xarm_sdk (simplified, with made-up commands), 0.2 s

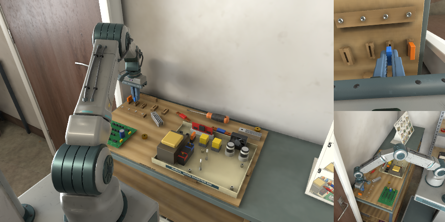R 614 329 55, 0 0 -100, -7 100 0, 8. Base. Camera -158 -390 702, 67 47 -57, 56 -83 -2
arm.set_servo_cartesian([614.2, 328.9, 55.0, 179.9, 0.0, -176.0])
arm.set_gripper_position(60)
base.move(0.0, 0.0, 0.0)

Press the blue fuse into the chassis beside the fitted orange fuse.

arm.set_servo_cartesian([614.3, 328.9, 58.5, 179.9, -0.1, -176.0])
arm.set_gripper_position(0)
